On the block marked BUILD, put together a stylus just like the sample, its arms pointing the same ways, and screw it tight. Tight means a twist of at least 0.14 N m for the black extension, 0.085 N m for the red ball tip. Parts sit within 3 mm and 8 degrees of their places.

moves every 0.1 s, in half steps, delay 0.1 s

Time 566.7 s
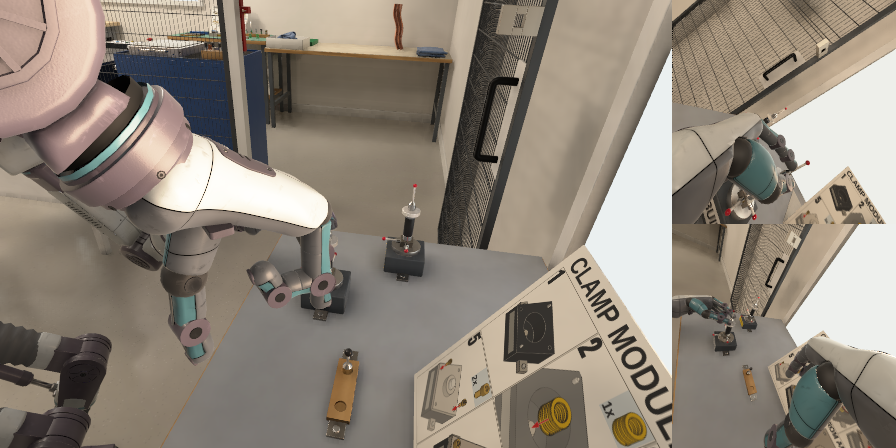C531 R488562306500600500583500555060t521503653i521613655m509554593e390553221 L499593387563500422422494437000t522456653i538435654m509444579e375661472

L501502501501504499500t507474490
L503504503501506499500
Lt511475490i499520490
L504510501501504501500
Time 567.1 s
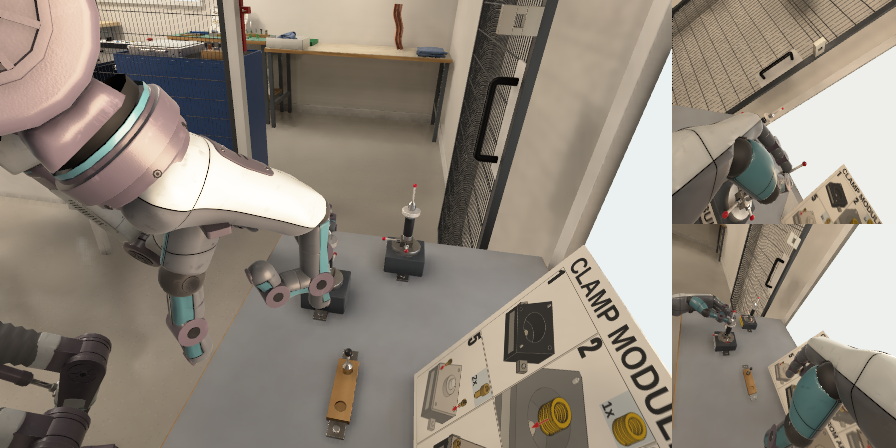C531 R488562306500600500583500555060t521503653i521613655m509554593e390553221 L499591387560500420420496440000t519455652i529433654m509444579e376660475

L504512501500504503500
Lt496486494i503516493e503492517
L506512494501504501500t495485494i503517493
hold
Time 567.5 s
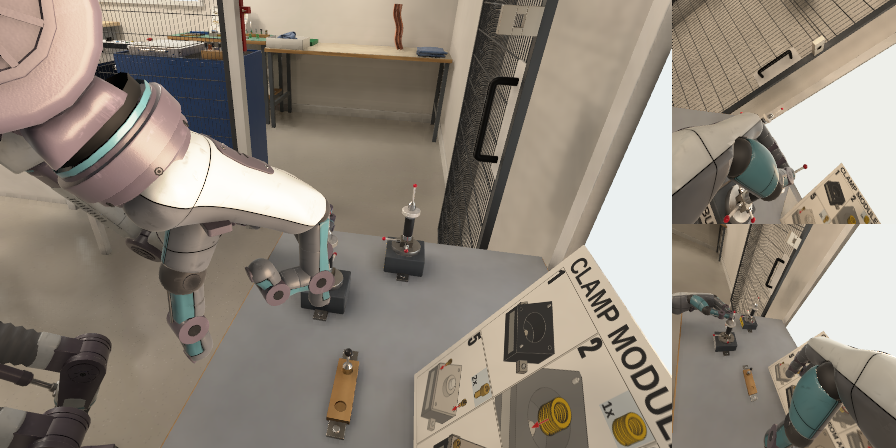C531 R488562307500600500583500555060t521503653i521613655m509554593e390553221 L499591388558499419419496442000t529447650i526436652m509444579e376658479

hold
Lt493509503i499494502m500501514
Li499497503
Li499498502
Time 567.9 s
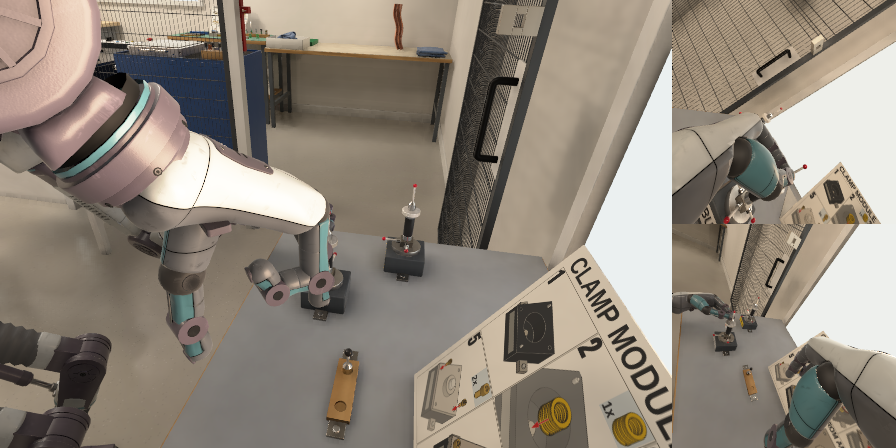C531 R488562306500600500583500555060t521503653i521613655m509554593e390553221 L499591389557499418418496443000t528448651i525437653m509445582e377657480

Lt495502501i500498500
Lt496495499i501504498m500500499
Lt497493498i501503498m500500497
Lm500500496
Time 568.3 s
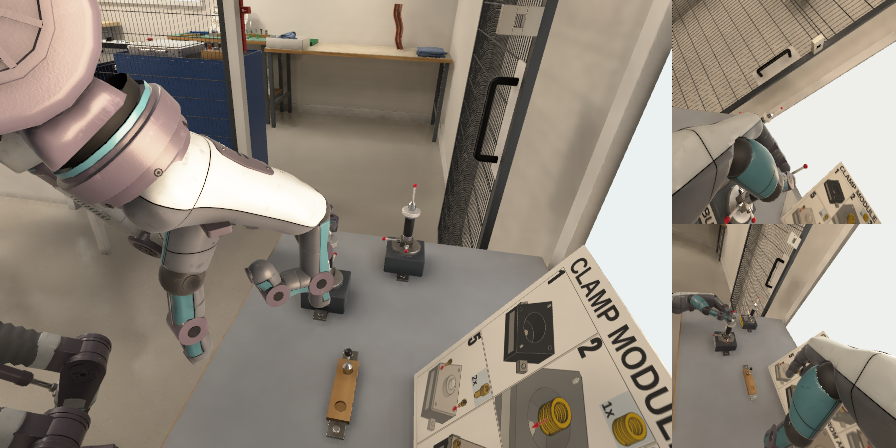C531 R488562306500600500583500555060t521503653i521613655m509554593e390553221 L499591388557499418418496443000t526455653i525433655m509445593e377657480

Lt496495499
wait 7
Lt497496498i500504499m500500499
hold
hold
hold
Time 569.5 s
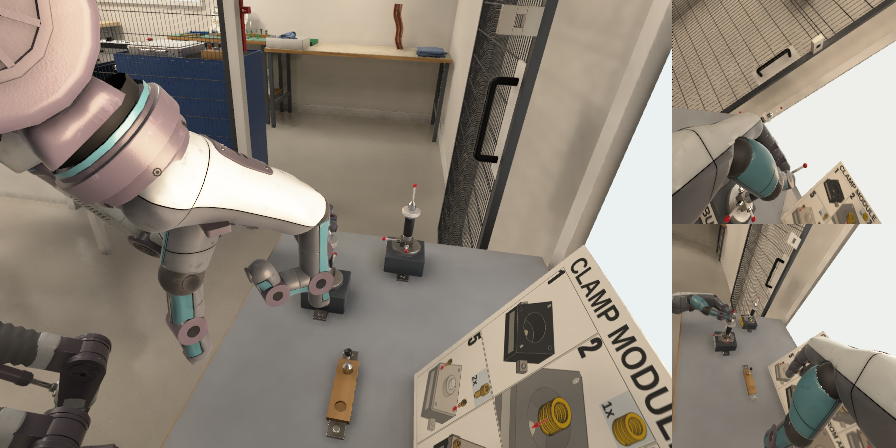C531 R488562306500600500583500555060t521503653i521613655m509554593e390553221 L499591388557499418418496443000t526453653i525432655m509445588e377657481

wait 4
Lt498495499i500503499
L504508496t499498499i500502499
L503504497t500501500i501500500
Li500499500
hold
L503504494500496500500t499501500i499498500
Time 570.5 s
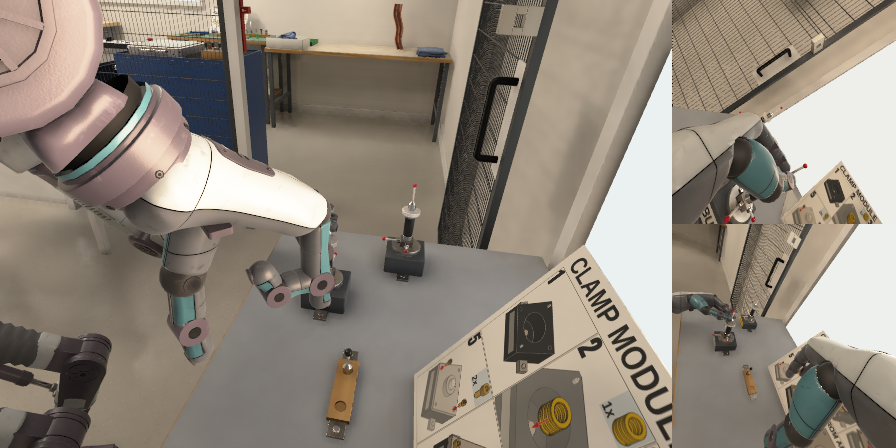C531 R488562306500600500583500555060t521503653i521613655m509554593e390553220 L499591388557500418418496443000t527455653i525431655m509445588e377657481

L504504493500492500500t499502500i499498500
L504506490500488503500t499506500i499493500m500500501
L504506487500486503500t496511500i498488500m500500503
L503506489500484500500t495511500e498516453
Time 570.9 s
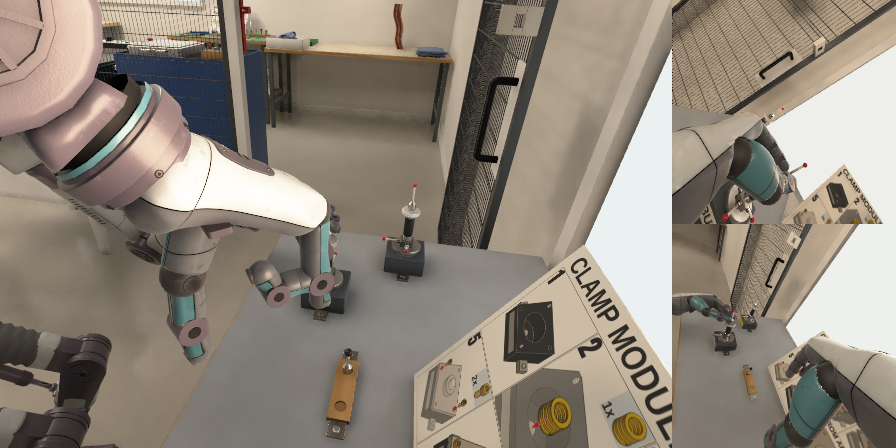C531 R488562306500600500583500555060t521503653i521613655m509554593e390553220 L499591388561500420421496439001t527458653i524428655m509445588e376659476

L503504491500486500500t495507500i499495500m500500503e501510467
L503502494500488500500t498500500m500500502e505502483
L503500494500492500500t499497500i500501500e508498491
Lm500500501
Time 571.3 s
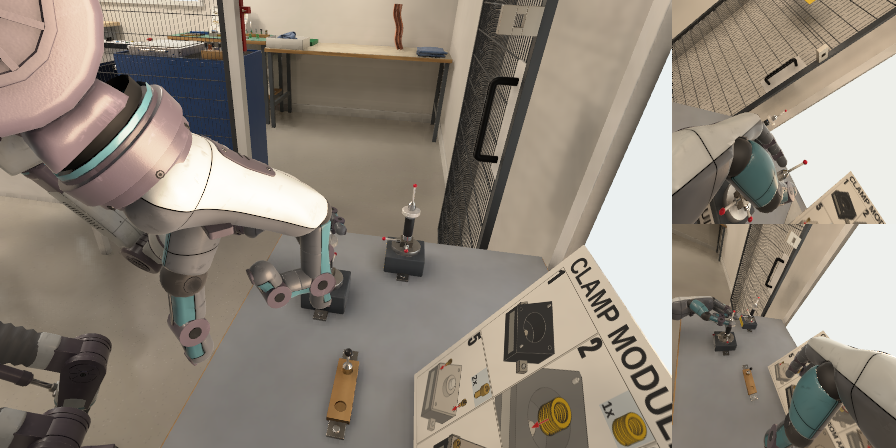C531 R488562306500600500583500555060t521503653i521613655m509554593e390553220 L500592386568500427427495432014t521467653i523419655m509446592e377661469

L500502497500498500500
hold
hold
hold
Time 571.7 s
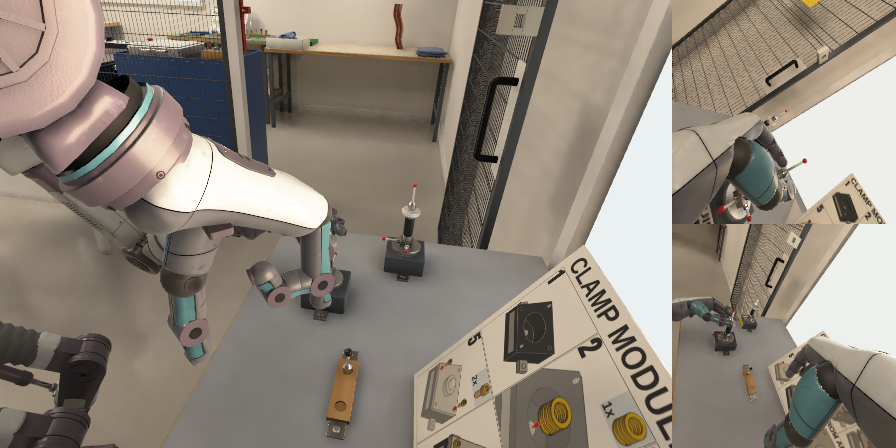C531 R488562306500600500583500555060t521503653i521613655m509554593e390553220 L500592386569500428428495431012t521465653i523419655m509446593e377661468

Lt500498500i500503500
Lt500496500i500504500
Li501504500
Lt500497500i501505500
Lt500497500
Lt500497500i500504500
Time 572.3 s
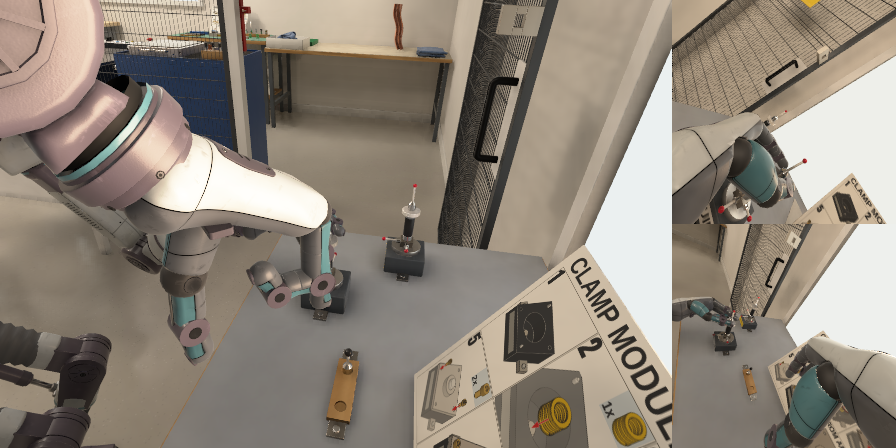C531 R488562306500600500583500555060t521503653i521613655m509554593e390553220 L500592386569500428428495431006t522461653i524424655m509446593e377661468

Lt500497500i500504500
Lt500496500i500504500
Lt500501500i501505500
Lt499500500i500502500
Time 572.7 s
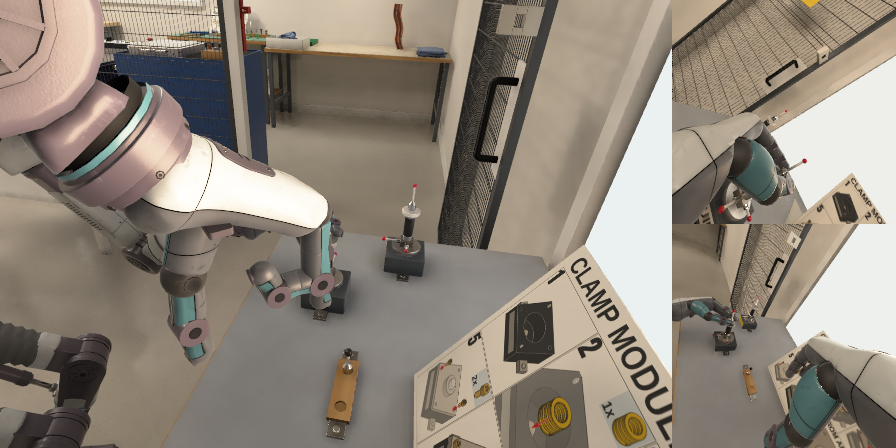C531 R488562306500600500583500555060t521503653i521613655m509554593e390553220 L500592386569500428428495431000t522458653i524429655m509446593e377661468

Lt501491497i502509497m500500499
Lt502480494i503517493m500501496
Lt503474490i504523489
Li504522490m500500496
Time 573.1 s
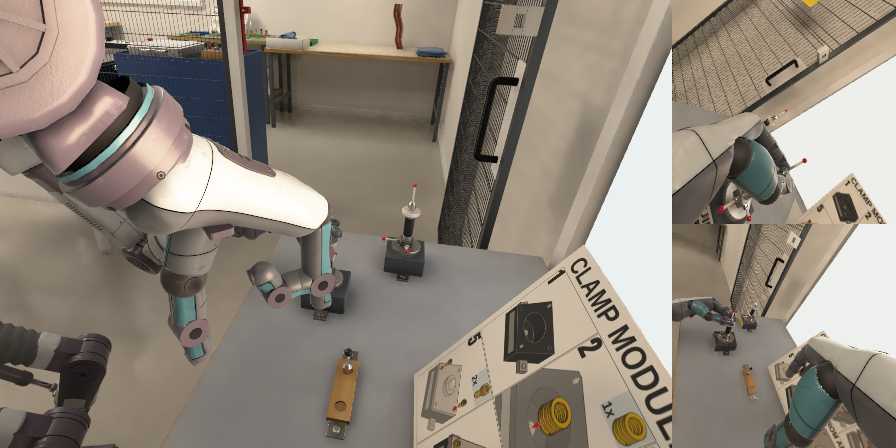C531 R488562306500600500583500555060t521503653i521613655m509554593e390553220 L501593385569500428428495431000t522456653i525432654m509446590e377661468

Lt502477491i504522490m500500496
Lt502478492m500500496
Li498519491m500500496
Lt505480493m500500496
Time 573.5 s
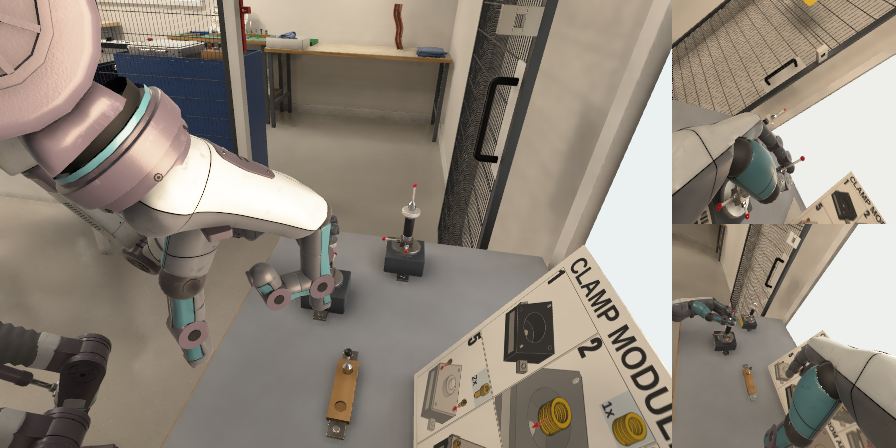C531 R488562306500600500583500555060t521503653i521613655m509554593e390553220 L501592384569500428428495431000t521452651i533437653m509446585e378661468

hold
Lt504480492m500500496
hold
hold
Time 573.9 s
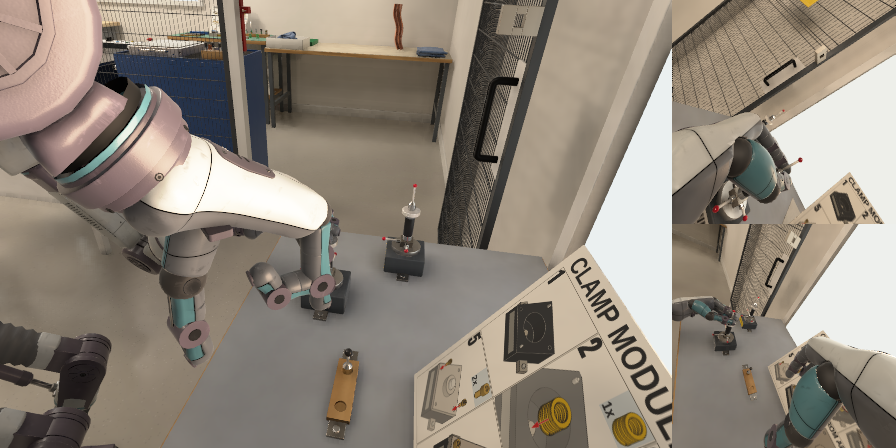C531 R488562306500600500583500555060t521503653i521613655m509554593e390553220 L501591384569500428428496431000t519452651i526436653m509446581e378661468

Lm500498499
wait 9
Lt503488496i501511495
L496508510t500498499i500502499
L495506511t500501500i500499500
L496504510
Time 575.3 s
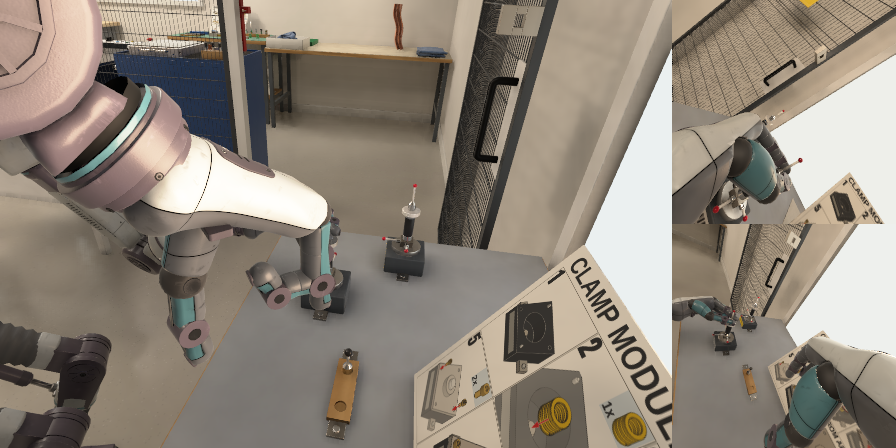C531 R488562306500600500583500555060t521503653i521613655m509554593e390553220 L501591385569500428428496431000t518454652i526435653m509444579e378661468

L497502509
L497500506t500499499i500501499
L497500506t501501499i500497499
Lt502507500i498489500m500501506
Lt503512501i497483501m500502509
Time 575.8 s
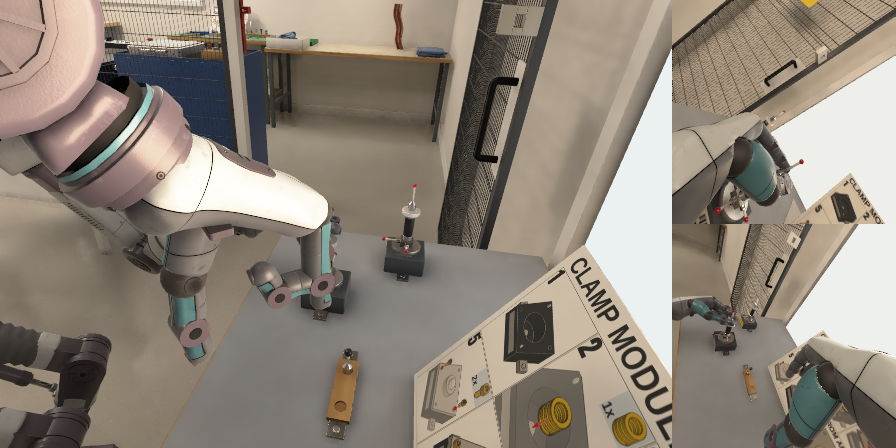C531 R488562306500600500583500555060t521503653i521613655m509554593e390553221 L500591385569500428428496431000t518457652i526432653m509444579e378661468

Lt503513501i497484501m500502509
Lt501505501i498493501m500502505
L500500500501500501500i499500501m500501504
L500498500504502504500t500498500m500500503e513490515
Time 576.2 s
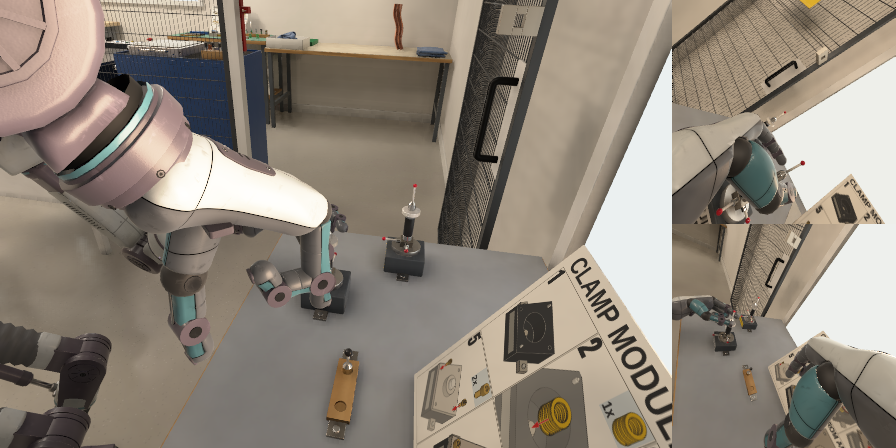C531 R488562306500600500583500555060t521503653i521613655m509554593e390553221 L500591386569500428428495431019t522470653i523415654m509447589e378661468

L500496500507502507500
L501496501510504510500m500499502
L500496500516504512500e537470533
L500494503519504515500
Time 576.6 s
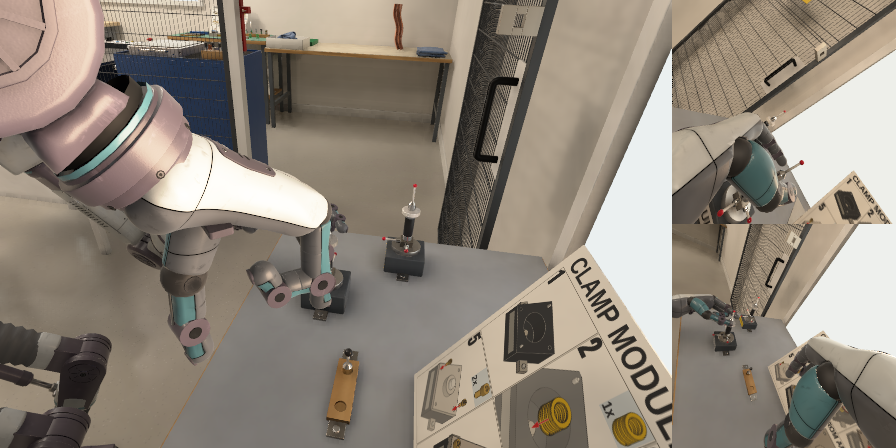C531 R488562306500600500583500555060t521503653i521613655m509554593e390553221 L500591386569505428428495431016t521468653i523416655m509447591e381658471

L499492501521506518500
L500492500523506519500
L501490499526508519500e560446533
L503492500526508519500
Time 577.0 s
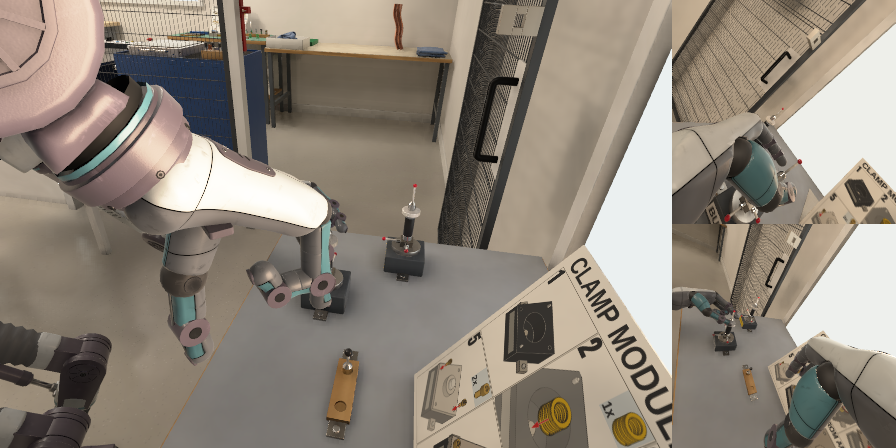C531 R488562306500600500583500555060t521503653i521613655m509554593e390553221 L500591386564524427426497433016t521468653i523417655m509446593e390651477

L503490503526506519500
L501492501524506521500
L501492499526506519500e560442513
L501492499526506519500
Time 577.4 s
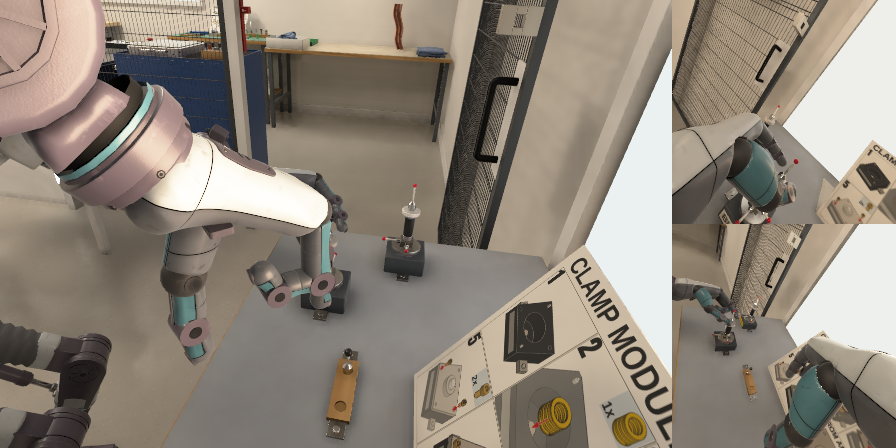C531 R488562306500600500583500555060t521503653i521613655m509554593e390553221 L500590386557544430423498436016t521468653i523417655m509446593e401641481

L503492500526506519500
L503492500526506519500
L503494497527506518500
L503492497527506518500
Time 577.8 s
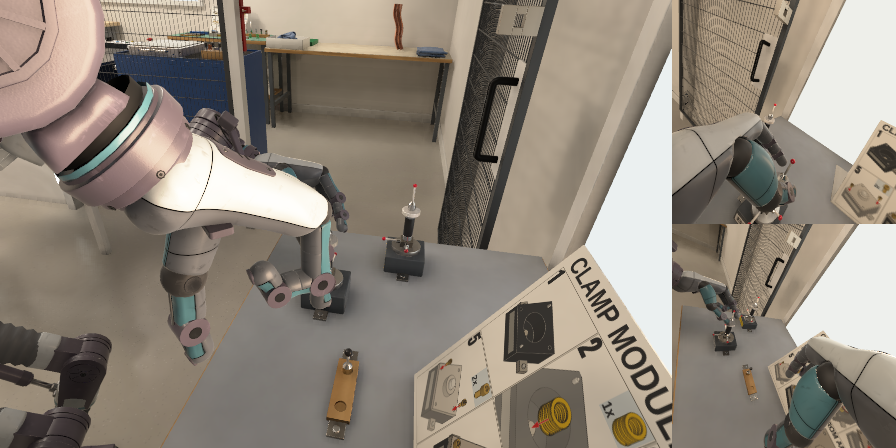C531 R488562306500600500583500555060t521503653i521613655m509554593e390553221 L500589386548562437421499439016t521468653i523417655m509446593e412630482

L503494497527506518500e549440495
L503494497527504518500
L503496497527504518500e545432496
L504494496527506518500e545418508
